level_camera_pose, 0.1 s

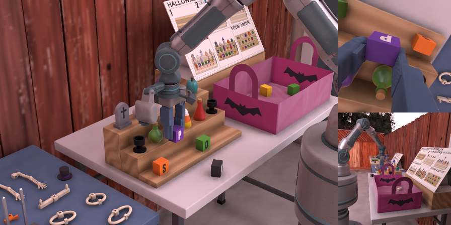R -4 740 1382, 1 100 1, -61 1 -79, 38. Base. Camera 861, 0 43 90, 100 1 0
R499685596501600501439501421038 B500500500

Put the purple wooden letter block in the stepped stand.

R498695593500600501434501425028
